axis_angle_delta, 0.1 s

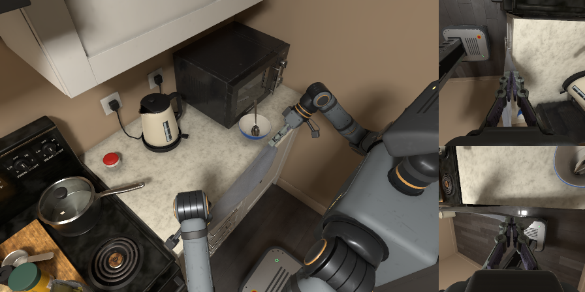R 401 -157 1095, 26 46 -85, 0 -88 -48, 2. L 401 253 1085, 14 -21 -97, 99 6 13, 2. Camera 181 463 1816, 38 -50 -78, -76 -65 4

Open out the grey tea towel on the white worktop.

right position: -0.2 0.0 -1.8; rotation: -0.99 0.11 -0.05 1.4; gripper: 0.0
left position: -0.2 -0.2 -1.0; rotation: 0.64 -0.76 -0.02 9.6; gripper: 0.0
